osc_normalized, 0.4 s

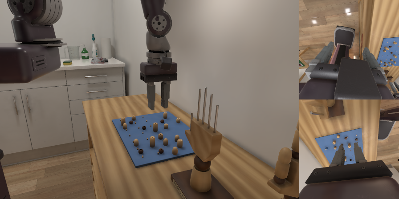R 1 -517 197, -1 1 -100, -26 96 1, 31. L 347 -48 276, 0 0 -100, 0 -100 0, 94. Base. Camera -555 -450 394, 95 -7 -31, -8 -100 0

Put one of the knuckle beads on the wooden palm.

[0.190, 0.252, -0.487, 0.006, 0.005, 0.014, 0.33, 0.000, 0.000, 0.000, 0.000, 0.000, 0.000, -1.00, 0.000, 0.000, 0.000]
